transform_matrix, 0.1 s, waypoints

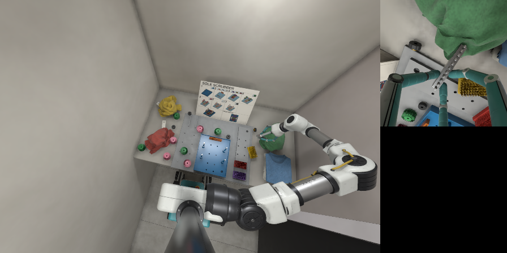R 494 -439 879, 1 26 -97, -100 6 0, 17, tips 0 -13 201, 13 9 199, -14 7 199. Base. Camera 44 -3 1917, 40 7 -92, 16 -99 -1
matrix: -0.058 -0.998 0.012 0.494 -0.964 0.060 0.258 -0.439 -0.258 0.003 -0.966 0.879; gripper: 0.017; thumb: 0.000 -0.013 0.201; index: 0.013 0.009 0.199; middle: -0.014 0.007 0.199
base: 0.000 0.000 0.000

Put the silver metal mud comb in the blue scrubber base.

matrix: -0.060 -0.998 0.013 0.487 -0.967 0.061 0.246 -0.400 -0.247 0.002 -0.969 0.869; gripper: 0.003; thumb: 0.000 0.000 0.196; index: 0.012 0.003 0.198; middle: -0.013 0.000 0.197
base: 0.001 0.000 0.000
